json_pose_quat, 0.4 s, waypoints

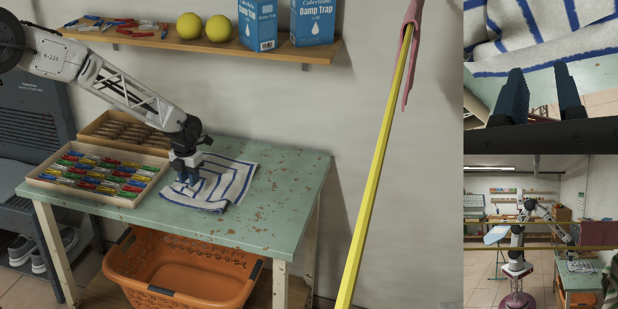R 667 285 946, 2 -2 -100, 57 -82 3, 30. Camera 327 -921 1830, 32 78 -54, 91 -40 -4
{"arm": {"position": [0.667, 0.285, 0.946], "rotation": [0.013, 0.954, 0.299, 0.008], "gripper": 0.030}}

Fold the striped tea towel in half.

{"arm": {"position": [0.710, 0.248, 0.940], "rotation": [0.007, 0.994, 0.112, 0.006], "gripper": 0.040}}
